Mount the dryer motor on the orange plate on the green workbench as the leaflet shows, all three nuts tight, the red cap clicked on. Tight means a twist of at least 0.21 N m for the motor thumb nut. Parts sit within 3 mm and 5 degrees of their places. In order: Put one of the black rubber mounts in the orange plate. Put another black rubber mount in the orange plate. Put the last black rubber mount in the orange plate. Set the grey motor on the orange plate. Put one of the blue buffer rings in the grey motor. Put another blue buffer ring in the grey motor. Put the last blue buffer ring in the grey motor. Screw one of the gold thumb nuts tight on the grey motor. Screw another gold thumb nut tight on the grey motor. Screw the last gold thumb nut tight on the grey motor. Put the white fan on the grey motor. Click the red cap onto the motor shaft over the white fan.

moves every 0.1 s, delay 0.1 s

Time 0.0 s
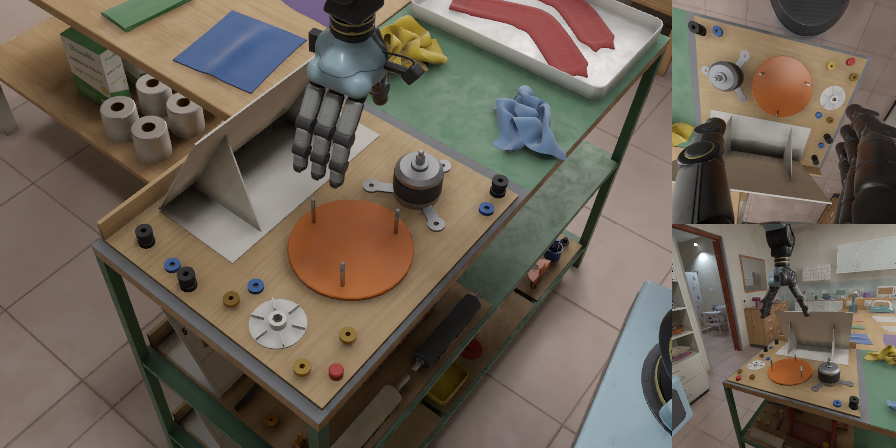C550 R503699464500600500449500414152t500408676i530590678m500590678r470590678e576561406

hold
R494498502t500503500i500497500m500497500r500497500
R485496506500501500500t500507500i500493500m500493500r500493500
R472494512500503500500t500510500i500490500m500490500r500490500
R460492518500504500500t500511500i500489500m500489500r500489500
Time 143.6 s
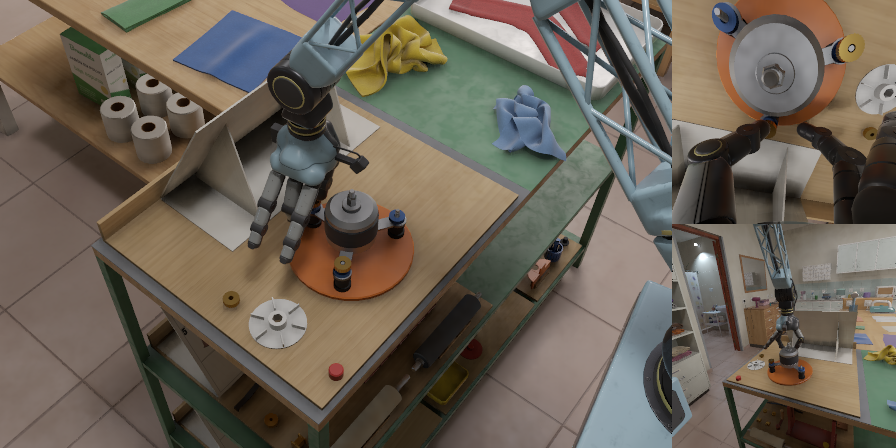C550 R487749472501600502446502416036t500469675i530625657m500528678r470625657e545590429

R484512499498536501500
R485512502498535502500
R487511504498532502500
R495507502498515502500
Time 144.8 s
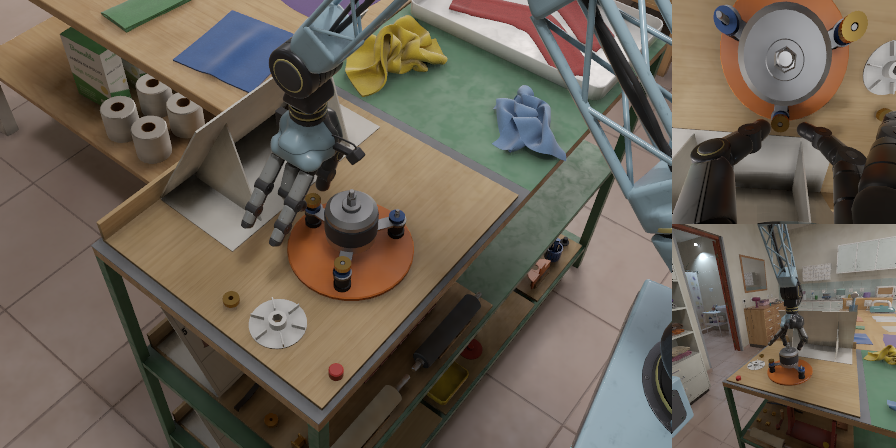C550 R488748478500600500440500420035t500470676i530625657m500528678r470625657e545590430

hold
hold
hold
hold
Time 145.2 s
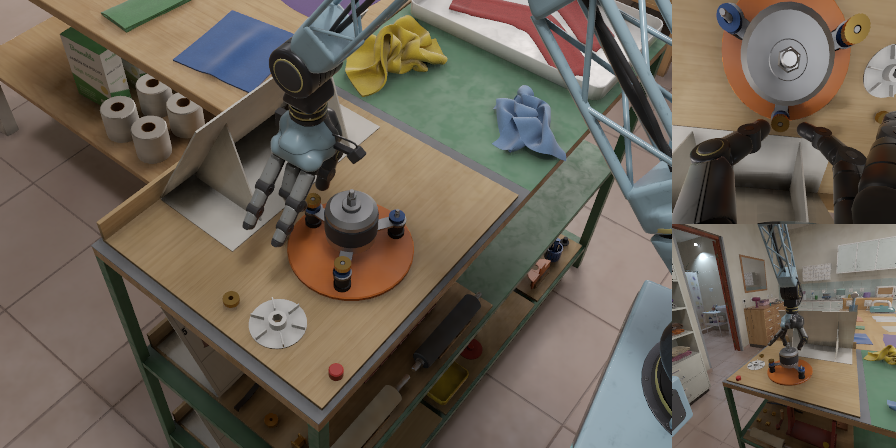C550 R487748478500600500440500420035t500469676i530625657m500528678r470625657e546591430

R500500498500498500500
R500501488500489500500
R500502479500480500500
R500506483500485500500
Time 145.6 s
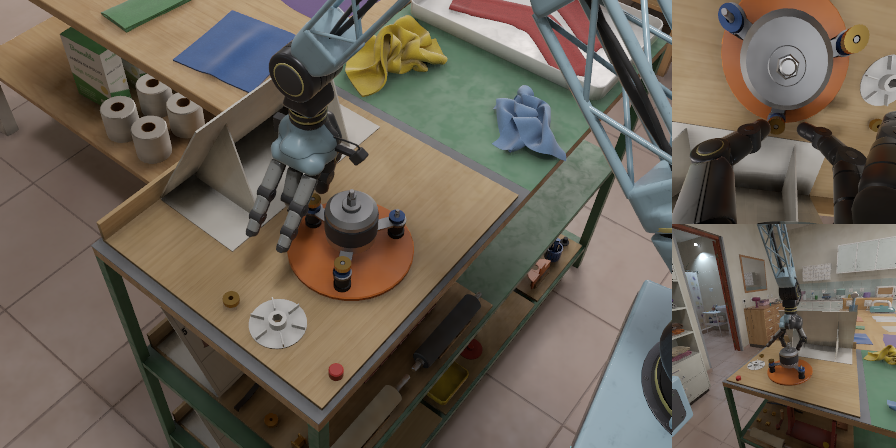C550 R487748475500600500449500414035t500469676i530625657m500528678r470625657e546590430

R499511493500497500500
R495512498500514500500
R489512497499527500500
R486512497498534500500
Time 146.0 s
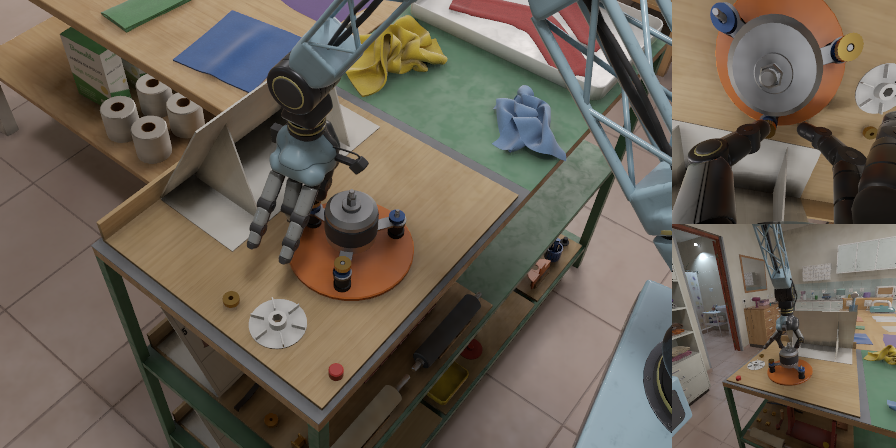C550 R486749472500600502446502416036t500469675i530625657m500528678r470625657e544590428

R485512500498536501500
R485512503498536502500
R487510504498532502500e485511497
R496507502497515502500e497505503
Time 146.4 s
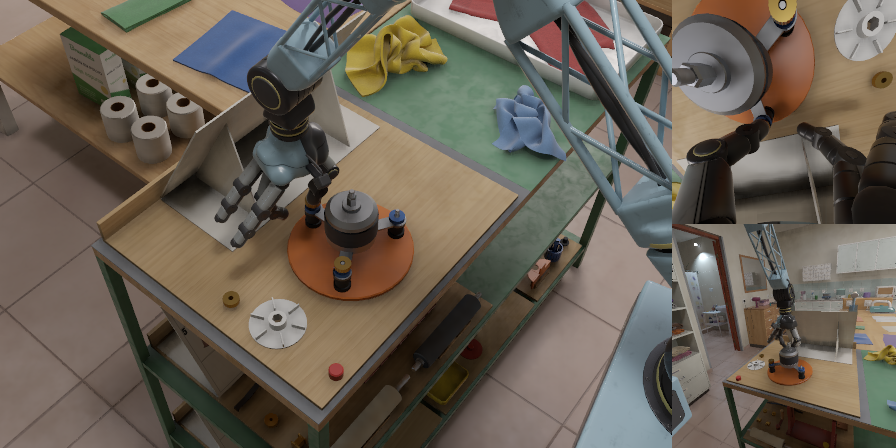C550 R481749473502600502411503454037t500468675i530625657m500528678r470625657e535592422

R504502500498496503500e510498508
R507498499498490503500t500504501
R507495499498489502500
R511495498499475501500
